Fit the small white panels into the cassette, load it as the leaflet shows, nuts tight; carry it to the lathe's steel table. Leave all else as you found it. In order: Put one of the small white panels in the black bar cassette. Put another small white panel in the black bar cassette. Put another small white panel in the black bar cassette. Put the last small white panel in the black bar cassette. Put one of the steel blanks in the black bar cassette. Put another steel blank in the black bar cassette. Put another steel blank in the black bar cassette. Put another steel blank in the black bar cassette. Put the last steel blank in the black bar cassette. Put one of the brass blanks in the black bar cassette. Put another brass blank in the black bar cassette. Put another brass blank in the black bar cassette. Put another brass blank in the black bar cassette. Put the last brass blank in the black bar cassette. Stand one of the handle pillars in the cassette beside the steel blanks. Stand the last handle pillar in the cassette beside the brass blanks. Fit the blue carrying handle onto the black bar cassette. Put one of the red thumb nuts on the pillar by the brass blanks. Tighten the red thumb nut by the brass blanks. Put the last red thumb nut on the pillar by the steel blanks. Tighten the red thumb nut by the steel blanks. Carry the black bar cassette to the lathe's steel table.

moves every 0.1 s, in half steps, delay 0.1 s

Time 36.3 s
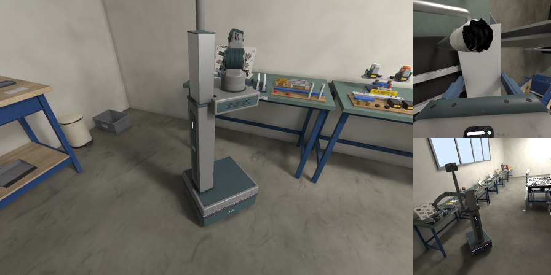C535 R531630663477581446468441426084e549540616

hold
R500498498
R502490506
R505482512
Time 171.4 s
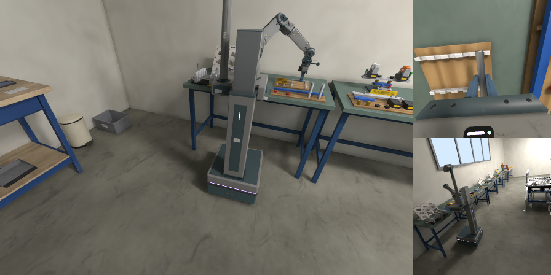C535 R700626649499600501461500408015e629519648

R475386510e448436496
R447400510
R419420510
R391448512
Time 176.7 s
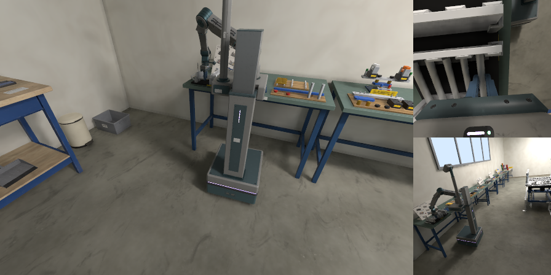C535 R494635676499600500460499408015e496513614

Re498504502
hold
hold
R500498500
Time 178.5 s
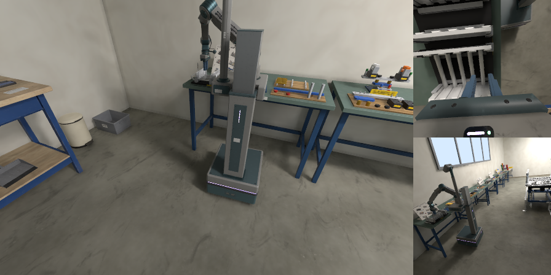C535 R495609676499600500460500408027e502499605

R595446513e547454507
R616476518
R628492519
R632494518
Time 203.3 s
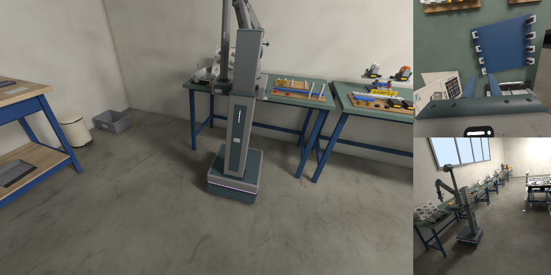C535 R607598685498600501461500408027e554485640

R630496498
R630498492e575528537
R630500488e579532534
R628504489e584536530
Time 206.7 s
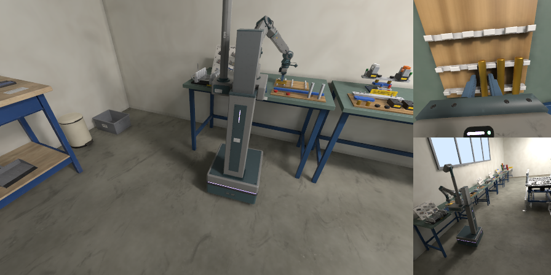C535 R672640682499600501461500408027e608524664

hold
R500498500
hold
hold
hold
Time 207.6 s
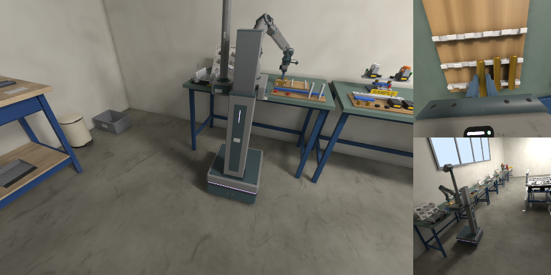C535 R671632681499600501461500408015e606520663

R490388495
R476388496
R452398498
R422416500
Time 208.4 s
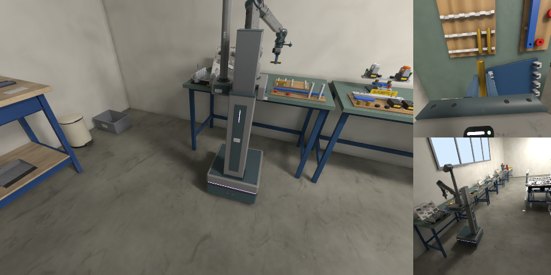C535 R645598680499600501461500408015e580493651

R363504496
R365500494
R367502496
R369504498e423484456
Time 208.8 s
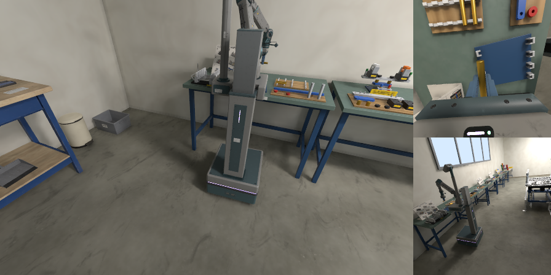C535 R616599679499600501461500408015e562485642

R367500496
R363496492
R361498494
R363502498
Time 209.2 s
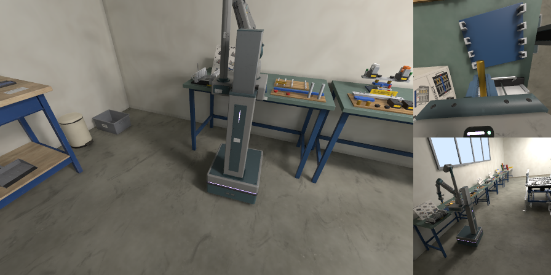C535 R588599678499600501461500408015e546481631

R364502504e432504453
R364500508
R366498508
R374500505
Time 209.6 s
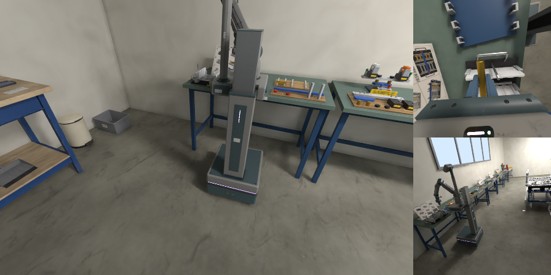C535 R559600679499600501461500408015e532482621

R398514500
R425532495
R458550497
R478558502
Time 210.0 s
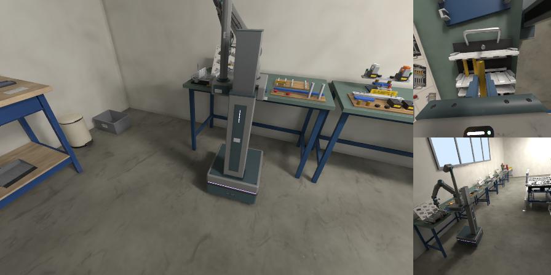C535 R539604679499600500461500408015e522485616

R492558501
R498548500e484528527
R502528498e487518515
Re494506504
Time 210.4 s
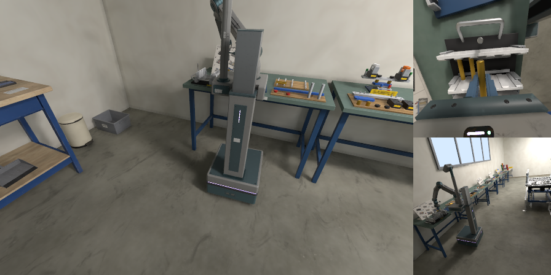C535 R537616680499600500461500408015e518491622

hold
hold
hold
R502506498
R504514496
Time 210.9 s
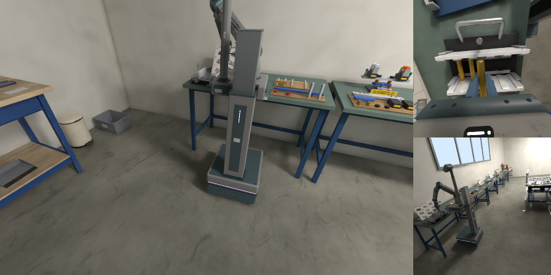C535 R537616679499600500461500408015e518492623

R504516496
R502516498
R502518498
R502522498
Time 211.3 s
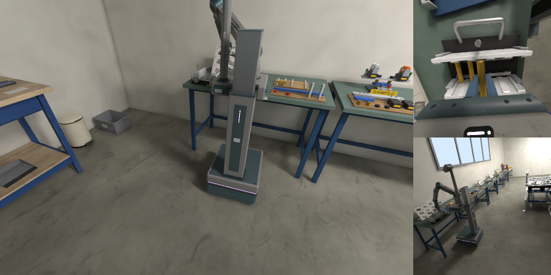C535 R538619679499600501461500408015e517493625

R502532498
R502544500
R500550500
R498550498
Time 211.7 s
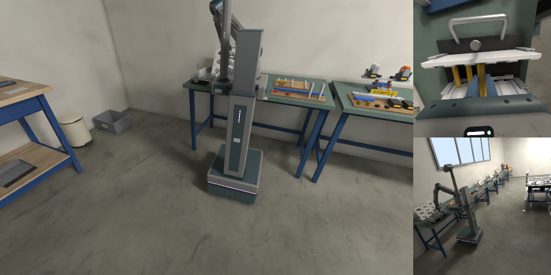C535 R538626679499600501461500408015e517497629

R498546498
R500540498
R502524500
hold
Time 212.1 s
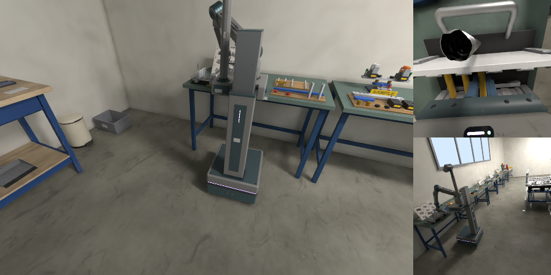C535 R538636678499600500461500408015e517503636

hold
R500500500500502500514
R500500500500502502512
hold
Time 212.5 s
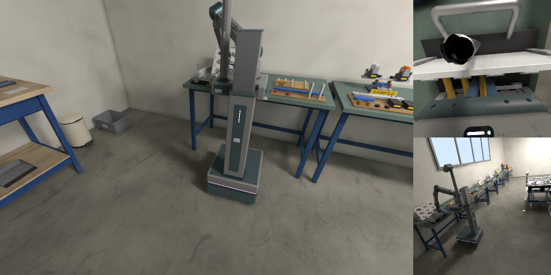C535 R538637678499600500460500408015e517504636

hold
R500496500
R500474498
R500448496
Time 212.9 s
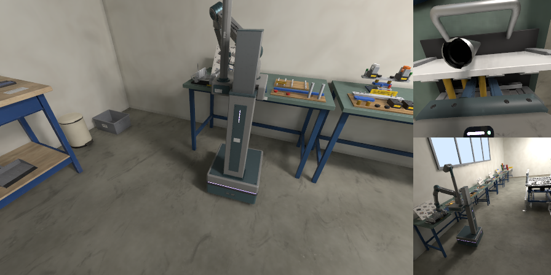C535 R538637678498600501460500408027e517503637

R500420496
R500402496e503446432
R504390500
R510390501
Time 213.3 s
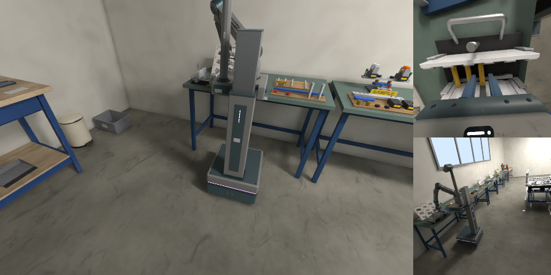C535 R538622678498600501460500408027e519494626

R536400503
R566416501
R598448499500500498500
R618476497
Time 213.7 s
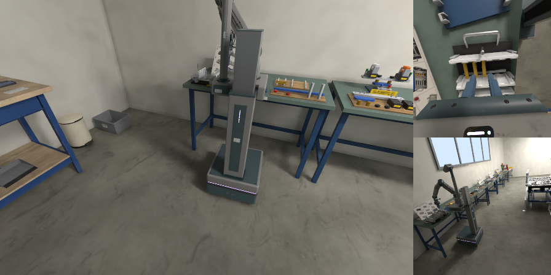C535 R545601678498600501460500408027e526482616

R630496496e551490538
R634504494e552498548
R634504492
R632502494
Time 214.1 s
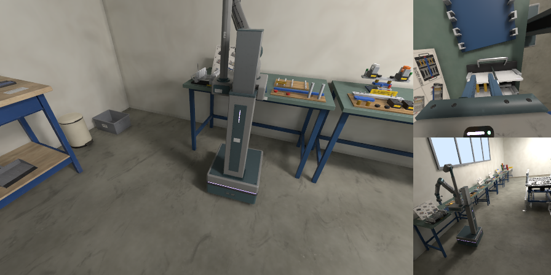C535 R571598677498600501460500408027e538479622

R630500496
R626500499
R626498497
R628498495e564520547
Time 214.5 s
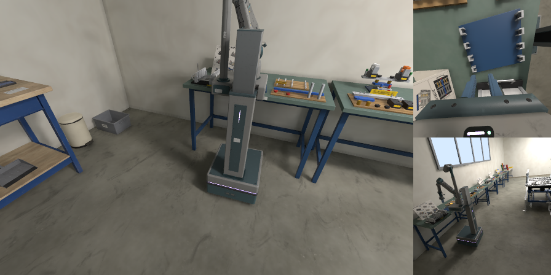C535 R599599676498600501460500408027e552480632

R630498492
R630498494
R628498497500498498500
R626502497
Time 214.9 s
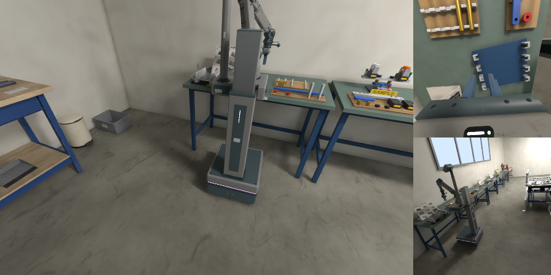C535 R626598674498600501460500408027e567484641

R628504497
R630506496e587544538
R614520498
R588536500
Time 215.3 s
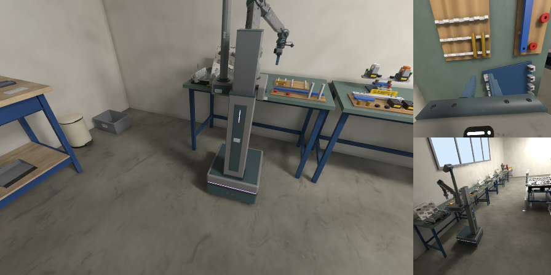C535 R653599673499600501461500408027e584492649

R558548500
R538554497
R520562497
R508566497
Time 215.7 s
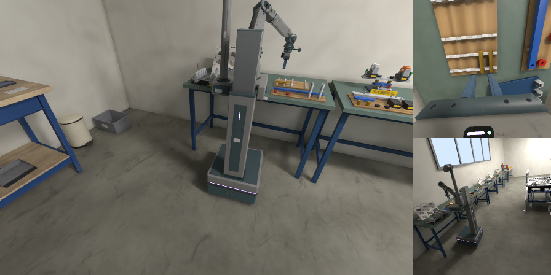C535 R667608673499600500461500408027e597501654

R500568498
R498566500
R498560502e513538519
R498548504
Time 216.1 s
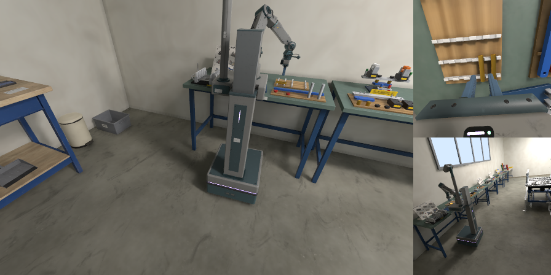C535 R668622672499600501461500408027e602508658

R496528502
hold
hold
hold
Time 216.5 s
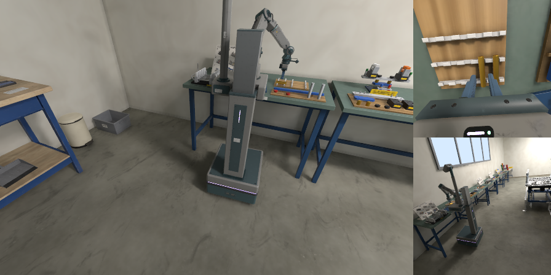C535 R668629673499600501461500408027e603513660

hold
R502512500
R502526502
R504534502
R504534502500502500500
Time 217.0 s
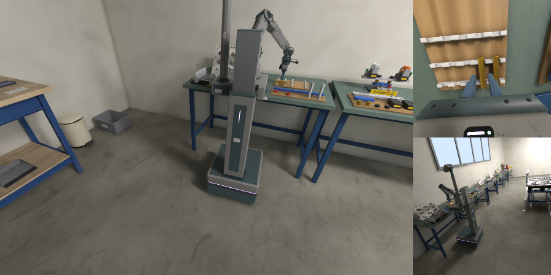C535 R668632673499600501461500408027e604514660

R502532502
R500528500
R500518498
hold
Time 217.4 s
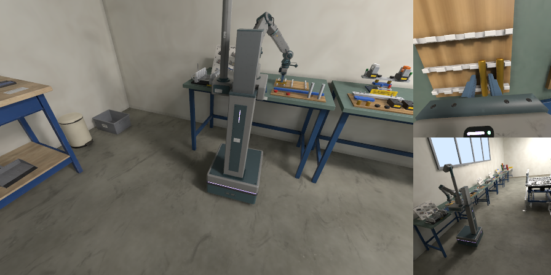C535 R669639673499600501460500408027e607519661

hold
hold
R500500500500500500473
hold
hold
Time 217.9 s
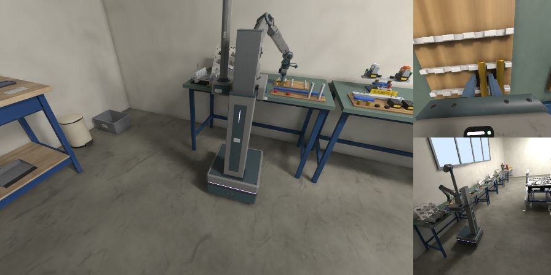C535 R669639673499600501460500408019e607519662

hold
hold
hold
R496472502
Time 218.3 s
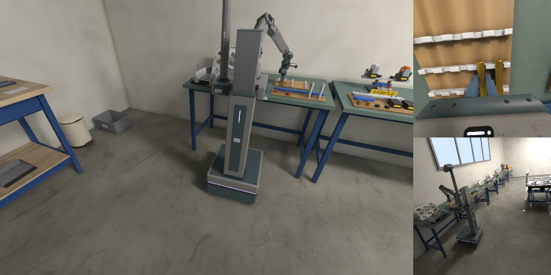C535 R669639673499600501460500408015e607519662

R494444502
R496412500
R500396498e464444481
R492384499
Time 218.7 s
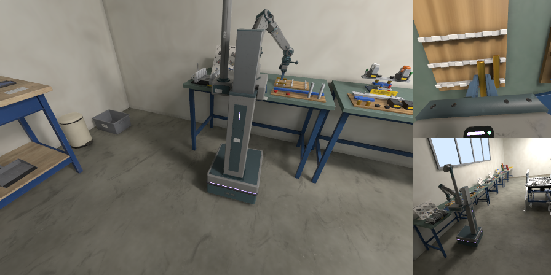C535 R668629673499600501460501408015e604512659

R476384500
R448396500
R420416500
R394448500
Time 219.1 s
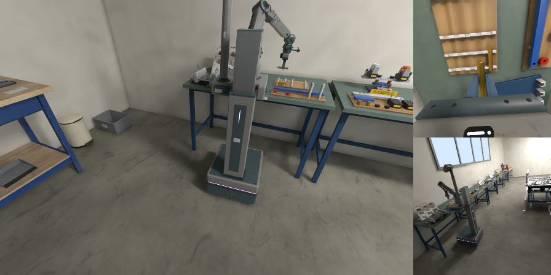C535 R663606673499600501460501408015e593498653

R377476497e409454467
R367496496e407462465
R363502494e413466460
R365502490
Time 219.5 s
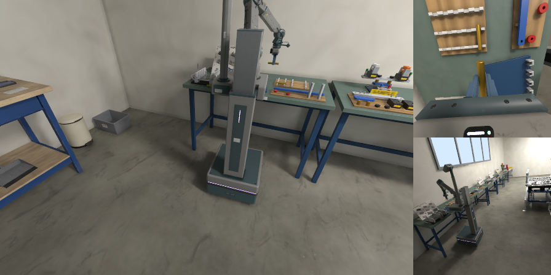C535 R638599673499600501460501408015e574487645

R367498488
R365496490
R361496496
R359496496e425484441
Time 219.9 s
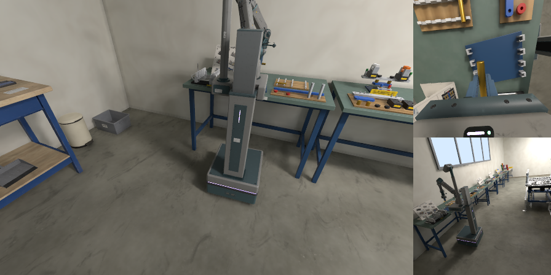C535 R610599671499600501460501408015e557480634

R361496494
R365498492
R367500494
R367502496
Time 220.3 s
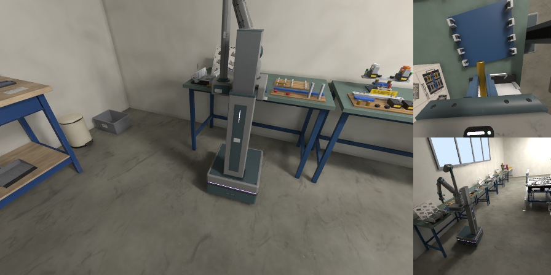C535 R580598670500600501460501408015e542477621

R365502498
R369500498e443514456
R378504499e443518462
R402520499
